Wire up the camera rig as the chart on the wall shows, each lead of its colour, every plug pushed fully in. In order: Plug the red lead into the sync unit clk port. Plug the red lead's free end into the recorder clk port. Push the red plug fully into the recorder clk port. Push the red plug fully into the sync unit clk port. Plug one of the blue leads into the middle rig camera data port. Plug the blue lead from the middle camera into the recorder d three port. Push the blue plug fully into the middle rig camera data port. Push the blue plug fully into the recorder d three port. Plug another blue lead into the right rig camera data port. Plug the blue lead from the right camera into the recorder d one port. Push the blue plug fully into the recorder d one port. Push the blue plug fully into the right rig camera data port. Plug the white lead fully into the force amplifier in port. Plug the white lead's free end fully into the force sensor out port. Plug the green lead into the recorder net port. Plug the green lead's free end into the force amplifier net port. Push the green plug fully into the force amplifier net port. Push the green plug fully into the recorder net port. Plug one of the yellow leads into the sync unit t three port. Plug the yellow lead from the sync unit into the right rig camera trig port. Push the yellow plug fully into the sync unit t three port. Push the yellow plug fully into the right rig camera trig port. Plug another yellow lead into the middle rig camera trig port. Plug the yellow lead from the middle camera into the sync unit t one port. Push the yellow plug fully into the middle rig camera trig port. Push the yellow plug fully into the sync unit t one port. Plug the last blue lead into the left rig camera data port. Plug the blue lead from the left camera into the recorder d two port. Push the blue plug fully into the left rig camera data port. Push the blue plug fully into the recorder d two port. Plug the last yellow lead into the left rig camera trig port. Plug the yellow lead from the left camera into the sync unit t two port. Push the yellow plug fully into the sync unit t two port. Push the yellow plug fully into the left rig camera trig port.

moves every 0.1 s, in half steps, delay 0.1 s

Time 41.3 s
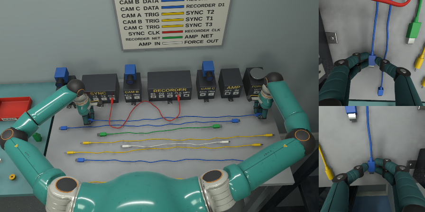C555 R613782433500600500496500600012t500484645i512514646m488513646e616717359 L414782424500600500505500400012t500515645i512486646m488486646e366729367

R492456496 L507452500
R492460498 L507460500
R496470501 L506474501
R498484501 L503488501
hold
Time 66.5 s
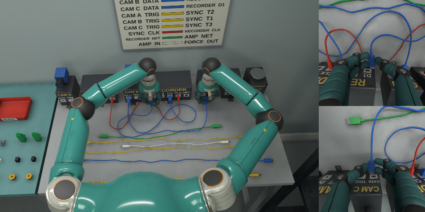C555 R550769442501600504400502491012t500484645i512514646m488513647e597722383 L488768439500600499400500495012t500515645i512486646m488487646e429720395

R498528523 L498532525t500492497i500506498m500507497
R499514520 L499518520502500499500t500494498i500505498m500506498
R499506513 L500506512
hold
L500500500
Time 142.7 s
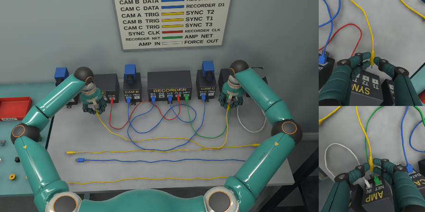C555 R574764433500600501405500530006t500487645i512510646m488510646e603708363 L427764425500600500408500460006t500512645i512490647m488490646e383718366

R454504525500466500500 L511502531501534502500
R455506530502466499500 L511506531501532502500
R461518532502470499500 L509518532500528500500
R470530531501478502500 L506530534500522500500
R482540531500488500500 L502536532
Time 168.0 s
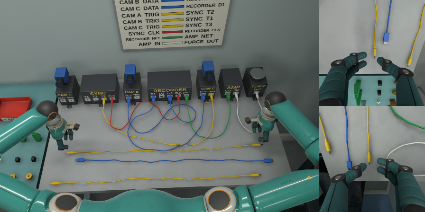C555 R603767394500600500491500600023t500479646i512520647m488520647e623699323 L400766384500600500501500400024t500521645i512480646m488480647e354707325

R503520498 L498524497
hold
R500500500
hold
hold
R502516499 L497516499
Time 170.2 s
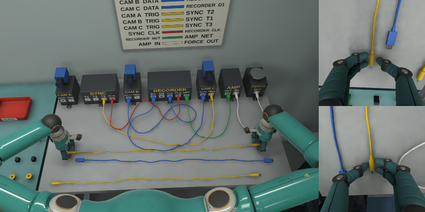C555 R605783393500600500495500600015t500483645i512515646m488515647e624701324 L399783382500600500506500400017t500518645i512484646m488485646e353711325

Rt500505500i500495500m500495500 Lt500496500i500504500m500504500
Rt500501500i500495500m500499500 Lt500496500i500504500m500504500
Rt500503499i500498499m500498499 Lt500496500i500504500m500504500
Rt500507497i500496498m500495498 Lt500501500i500505500m500505500
R501504502t500511495i500494497m500492497 L499506503t500498499i500501499m500501499
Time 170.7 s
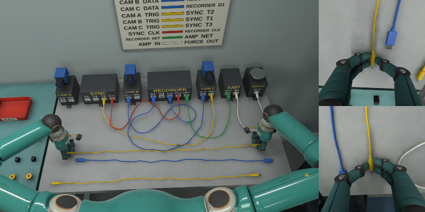C555 R604783393500600500494500600008t500485646i512510647m488511647e624701324 L399783382500600500506500400009t500515645i512489647m488490647e353711325

R501494502t500511495i500493497m500492497 L498496501t500493497i500503498m500503498
R500480500t500511496i500493497 L500482500t500488495i500505497m500505497
R496462501 L503462501t500489496i500506497m500507497
R494454499m500492497 L506454501i500507497
R494462499 L506460501
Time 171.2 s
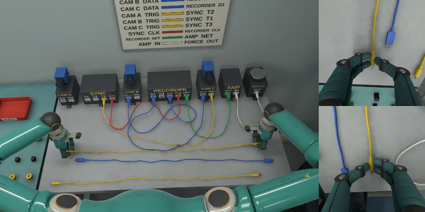C555 R604779393500600500494500600006t500487645i512510646m488510647e624701323 L399779383500600500506500400006t500513644i512490646m488490646e353709324

R494472499 L503472501
R496484501 L503484501
hold
hold
hold
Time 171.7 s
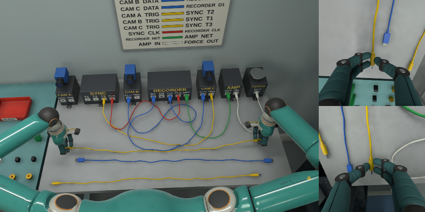C555 R603772393500600501494500600006t500487645i512510646m488510647e624699322 L400772383500600500506500400006t500513645i512490646m488490646e354708324

R492484503500496500500 L508484504500504500500
R479468509500490500500 L517470511500512500500
R462470518500480500500 L528472520500522500500
R447480528500470500500 L538484528500528500500
R438490533498466501500 L545490535500534500500
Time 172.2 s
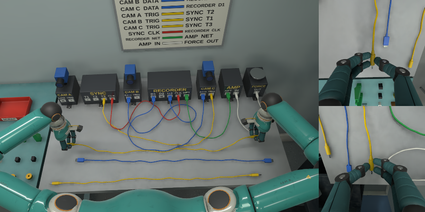C555 R597767395500600501484499599006t500487645i512510646m488510647e623700324 L404767386500600500494500400006t500513645i512490646m488490646e355709328

R438492536498464501500e484510556 L547490539500536500500
R435494536500464500500e480504556 L548490540500536500500e532518556
R432494535500464500500 L548492540500536500500e532512556
R431494533500464500500 L546496537500538500500
R432492531501464502500 L547498536502538499500
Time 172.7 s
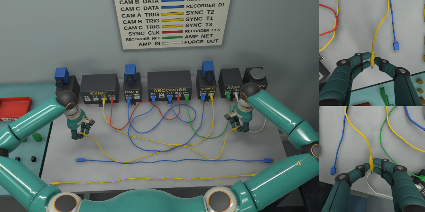C555 R579765405500600500451500587006t500488645i512510646m488510647e618702339 L417765396500600500461500408006t500513645i512490646m488490646e362715344

R434492531501464502500 L545498535502536499500
R437494532500464500500 L546498534500536500500
R437496532500464500500 L547496536500536500500
R437500532500464500500 L547496536502536499500
R434502531500464500500 L547498536502536499500
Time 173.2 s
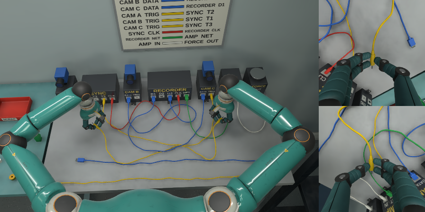C555 R561763413500600500425500566005t500488645i512510646m488510647e610705354 L430764406501600500432500427006t500513645i512490646m488490646e373719357

R429502530500464500500e453506552 L547502536501536502500
R427502531503464501500e451504549 L547502539501536502500
R429502530503464501500e450502545 L547500539502538499500
R430502529500464500500 L546500537502538499500
R432498531500464500500 L549498538502536499500
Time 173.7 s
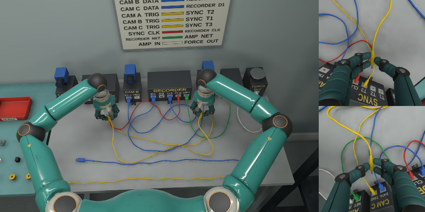C555 R542764421500600500407500536005t500488645i512510646m488510647e597707368 L443764417501600500411501455006t500513645i512490646m488490646e385720368

R433502532500464500500 L547502536500536500500
R435504533500466500500 L546500534501534502500
R440504530500468500500 L546502530501532502500
R445500526501472502500 L541502526502530499500
R457500519501480502500 L530502521502522499500
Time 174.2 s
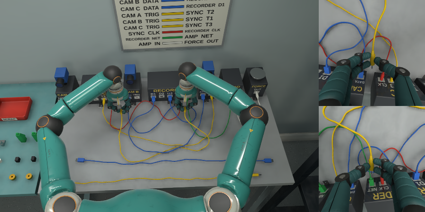C555 R524764430500600499400500505005t500488645i512510646m488510647e580709378 L455765426500600500401500486006t500513645i512490646m488490646e400720376

R471502510502486499500 L520500516502514499500
R486502504502492499500 L510500508500508500500
L504500502
hold
hold
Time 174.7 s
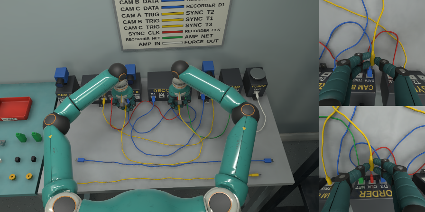C555 R519765432500600500400500496005t500488645i512510646m488510647e574710381 L459765429500600500400500496006t500513645i512490646m488490646e406720378

hold
B500503500
B501508500
B502514501
B503520501
B503525501
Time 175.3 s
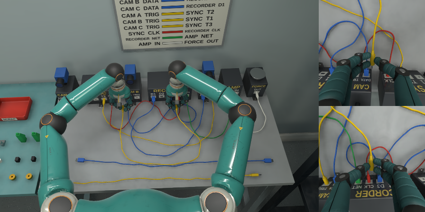C555 R515765432500600500400500496005t500488645i512510646m488510647e571710381 L455765429500600500400500496006t500513645i512490646m488490646e403720378

B504529501
B504531501
B504534501
B504535502
B505536502
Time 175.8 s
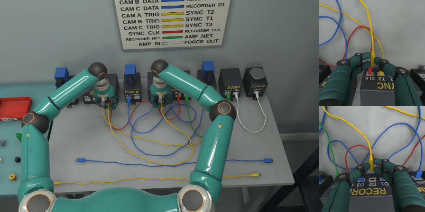C555 R497765434500600500400500495005t500488645i512510646m488510647e554710383 L437765430500600500400500495006t500513645i512490646m488490646e386720379

B505535502
Lt500492497m500508496 B504533501
B504530501
B503527501
B503523501
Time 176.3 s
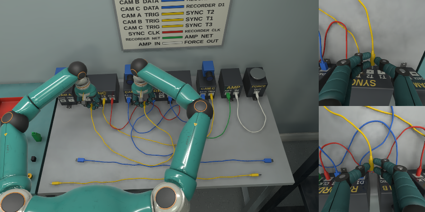C555 R478765435500600500400500495005t500488645i512510646m488510647e535710385 L418765432500600500400500495006t500513645i512490646m488491646e367720380

B502517501
B502512501
B501506500
hold
hold
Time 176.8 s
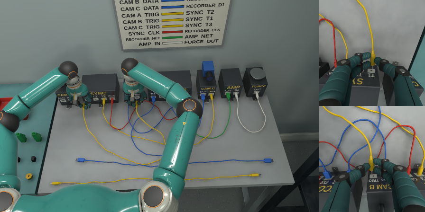C555 R470765436500600500400500494005t500488645i512510646m488510647e526710386 L410765432501600500400501494006t500513645i512490646m488491645e358720380

R497514509503498501500 L498514508500502500500
R492530520 L494530520500506500500
R492542524503498501500 L493540526
R499542524 L498538525
R501530523 L501530523
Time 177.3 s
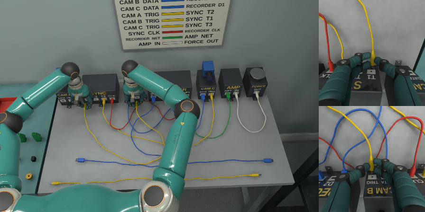C555 R469771440500600502400500493005t500488645i512510646m488510647e524713387 L410771436500600500400500497006t500513645i512490646m488491645e360722381

R499516520 L499518520501500502500
R499508513 L499508513m500507498
hold
hold
hold
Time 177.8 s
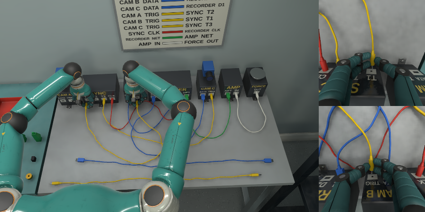C555 R469775443500600502400500493005t500488645i512510646m488510647e521716388 L409775440500600500400500497006t500513645i512490646m488491646e364724382

hold
hold
R498500501
hold
R498498501
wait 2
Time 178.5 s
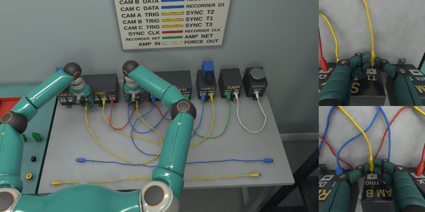C555 R469774444500600502400500493005t500488645i512510646m488510647e521716388 L409774440500600500400500497006t500513645i512490646m488491646e363724382

hold
R498502501497502499500 L503500501497500499500
R496502505 L505500504
R497502509 L504498507498500501500
R499500510 L501498509
R502500506 L500500507
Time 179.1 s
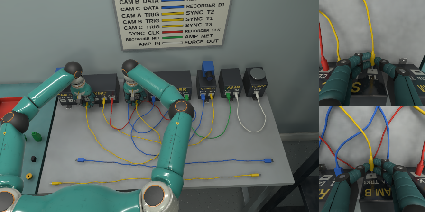C555 R469775445500600501400500494005t500488645i512510646m488510647e519716389 L410774441500600499400500497006t500513645i512490646m488491646e365724382

R501500504503500501500 L499500506
R501502504504500499500 L501500504
R501502504504500499500 L501500504
R501500504506500501500 L499500506
R501500504506500501500 L499500506
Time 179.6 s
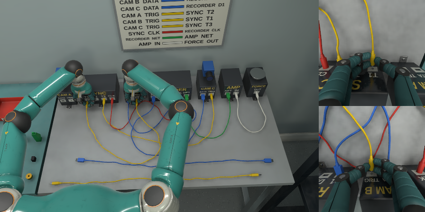C555 R469775446500600504400500494005t500488645i512510646m488510647e519716389 L410774442499600499400499497006t500513645i512490646m488491646e367724382

R501500504504500499500 L499500506
R499502506504500499500 L499500506
hold
R501500504
hold
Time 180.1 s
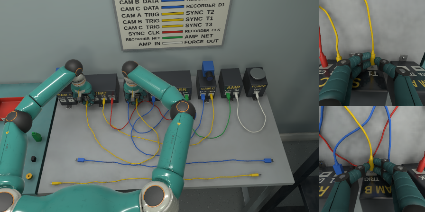C555 R469775447500600508400500494005t500488645i512510646m488510647e520716388 L410774443499600499400499497006t500513645i512490646m488491646e368723383

hold
hold
R499500506 L499502506
R500500507t500507497i500494497m500493497 L498502508t500494498i500506498m500506497
R499500506t500502499i500498499m500498499 Lt500498499i500502499m500502499
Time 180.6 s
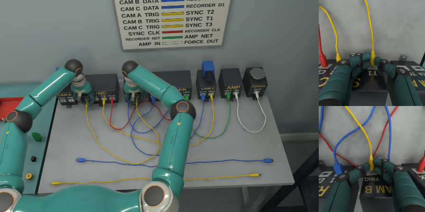C555 R469775447500600508400500494005t500488645i512510646m488510647e520716388 L410774443499600498400499497006t500513645i512490646m488491646e368723383

R498500501t500499500i500501500m500501500 L499502503t500501500i500499500m500499500
R498502497503498501500t500498500i500502500m500502500 L501504497504502499500t500502500i500497500m500498500
R501502494504496502500t500497500i500504500m500504500 L498504494512502500500t500503500i500496500m500497500
R501502490506494501500t500496500i500505500m500505500 L498504489516504499500t500503500i500496500m500496500
R501502487507494500500t500496500i500505500m500506500 L500504486518506498500t500502500
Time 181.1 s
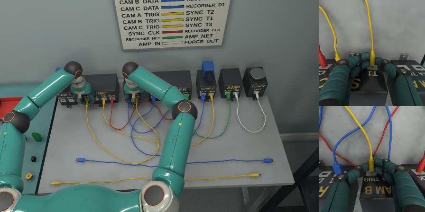C555 R469775446499600510400500492012t500484645i512513646m488513647e522716388 L410775443499600504400500498012t500517645i512487646m488488646e366724382

R503502491507494500500t500498500m500504500 L500502488514504500500i500497500m500495500
R501502494 L500500493509502499500
Rm500503500 Li500498500
hold
Rm500503501 Lt500501500
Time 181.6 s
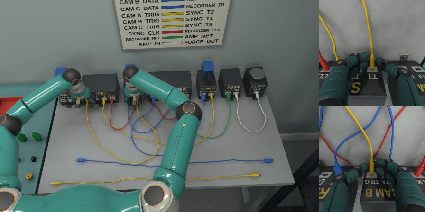C555 R469775445498599514401500489018t500481646i512517646m488516646e526716387 L410775441500599514400500501017t500518645i512484646m488483646e358726380

Rm500504501
hold
Rm500504501
Rm500505502
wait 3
Rm500505501
L498500501
Rm500506501
hold
Rm500506502
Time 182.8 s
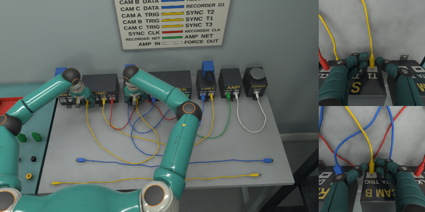C555 R469775445498599514401500489018t500481646i512517646m488517646e526716387 L410775441501599513400500501019t500519645i512483646m488483646e358726380

Rm500506502
hold
R498502501 L499500498
Rt500505500i500496500m500497500 L501500497501500502500t500496500i500504500m500504500
R498502501m500495500
Rt500505500i500496500m500495500 L500500500500500500500t500496500m500504500
Rt500505500i500496500m500495500 Lt500496500i500504500m500505500
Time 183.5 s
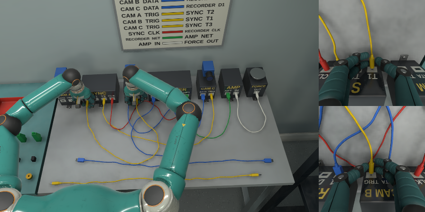C555 R469775445498599514401500488012t500485646i512514646m488514647e526716387 L410775441500599514400500501013t500516645i512486646m488486646e358726380

Rt500499500i500496500m500495500 Lt500496500
Rt500499500i500496500m500497500 Lt500496500i500504500m500505500
Ri500495500m500500499 Lt500501500i500504500m500499500
Ri500495500 Lt500499500i500499500m500501500
Rt500505498i500498499m500496498 Lt500492496i500504498m500507497
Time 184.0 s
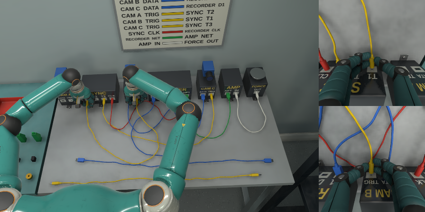C555 R469776445498599514401500488009t500485646i512510647m488511647e525716387 L409775441500599514400500501008t500514646i512490647m488488647e358726380

Rt500513494i500493496m500489496 Lt500483492i500510495m500513494
Rt500517492i500490494m500487495 Lt500479489i500515493m500517492
Rt500515493i500489495
Rt500515493m500488495
hold
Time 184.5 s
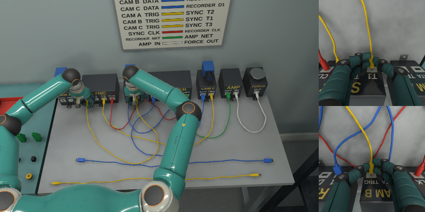C555 R469775445498599514401500489005t500487645i512509646m488509646e526716387 L409775441500599514400500501003t500510644i512490646m488490646e358726380

R499500503t500516493m500487495 L501500502
R502498506i500489495 L500498507
R502496511t500517492i500488494m500486494 L499496510t500483491i500513494m500515493
R502498513t500519491i500486494m500484493 L499498513t500487494i500510496m500512495
R502500513t500520490i500485493 L498498516t500491497i500507498m500508497
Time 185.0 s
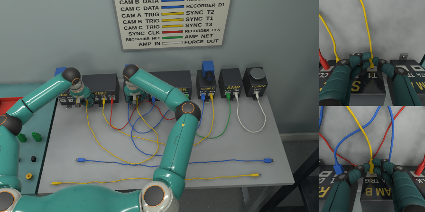C555 R469775445498599513401500488004t500488645i512509646m488510646e525716387 L409775442500599513400500501002t500510644i512490646m488490646e358725380

R501500516 L499498517t500495498i500504498m500505498
R501500516e491494504 L499500517t500498499i500502499m500503499
R500500519e491494504 L498506516
R500500519e492496503 L499508513e507494503
R500498519 L499508513t500500501m500501500
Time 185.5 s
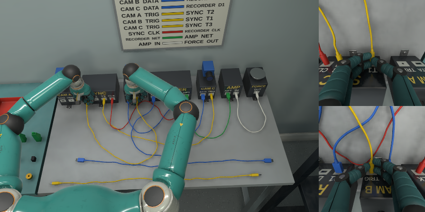C555 R469775447499599512401500488004t500488645i512509646m488509646e523716387 L409774444500599514400500501000t500507643i512492645m488493645e360725381

L500508514
L499508513
hold
R500500519
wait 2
R501502509 L499508506
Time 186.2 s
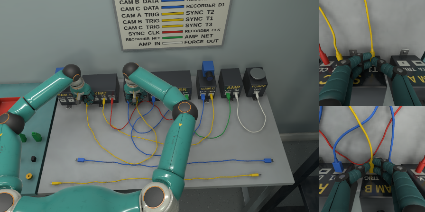C555 R469775447499599512401500488004t500488645i512509646m488509646e522716388 L410774445500599513400500501000t500507643i512492645m488494645e361724381

R501502502 L498508501
R501502502 L500508500t500503501i500499501m500498501
Lt500508501i500494501m500493501
Lt500511502i500491501m500489501
Lt500511502i500492501m500489501
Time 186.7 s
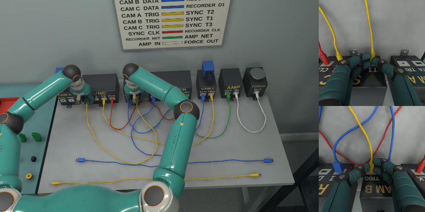C555 R469775447498599513401500489004t500488645i512509646m488509646e524715387 L410774444500599514400500501003t500510644i512489646m488491645e360724381

Lt500509502m500491502
L498500501t500503501m500493502
L499500498m500495501
L501502494t500499500
L501504490m500499500
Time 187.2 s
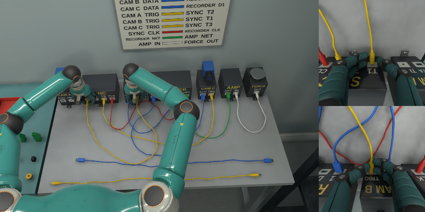C555 R469775447498599513401500489004t500488645i512509646m488509646e524715387 L410774444500599514400500501021t500519646i512483646m488480647e360724381

L498504489m500502499
L499502491m500503499
hold
Lm500502500
L500502500t500495500i500504500m500503500
Lt500494499m500504500
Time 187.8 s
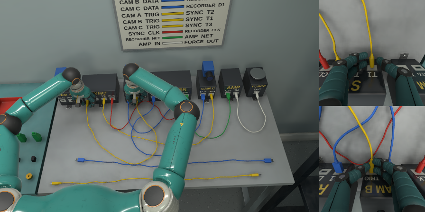C555 R469775447498599513401500489004t500488645i512509646m488509646e524715387 L409775442500599514400500501020t500519646i512483646m488482646e358725380

Lt500494500i500505500m500505500
Lt500495500i500505500m500504500
Lt500498500i500505500m500504500
Lt500501500i500505500m500505500
Li500500499
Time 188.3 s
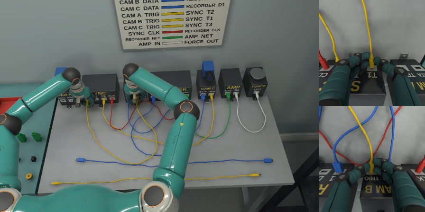C555 R469775447498599513401500489004t500488645i512509646m488509646e524715387 L409775442500599514400500501008t500513646i512488647m488487646e358725380

Lt500495498i500503499m500502499
Lt500485494i500508497m500506497
L501498504t500479490i500514494m500512494
L500498507t500478489i500516493m500515493
L499498510
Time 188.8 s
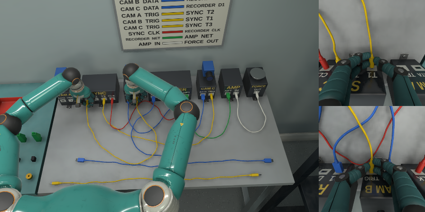C555 R469775447498599513401500489004t500488645i512509646m488509646e524715387 L409775442500599514400500501005t500511645i512490647m488489646e358725380

L502498513
L501498516
L500498519
L500500519
L501500516
